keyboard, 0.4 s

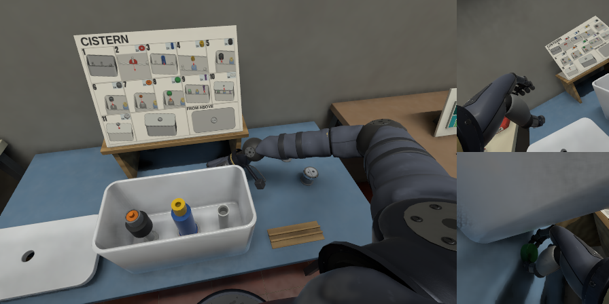R -47 651 413, -19 94 29, -91 -5 -42, 38, tips 15 21 124, 24 75 125, 6 74 125, -10 40 63, -21 40 57. L -508 304 97, 12 81 58, 9 57 -81, 65, tips 15 -6 124, 21 -86 126, 4 -87 126, -13 -87 122, -27 -87 110. Base. Head -26 49. Camera 668, 0 76 65, 100 0 0

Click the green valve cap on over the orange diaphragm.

R> d1 r23 k1 e1 j1 x15 thumb -1 -6 3 index 0 1 1 middle 1 0 1 ring 0 0 -4 little 0 0 -2
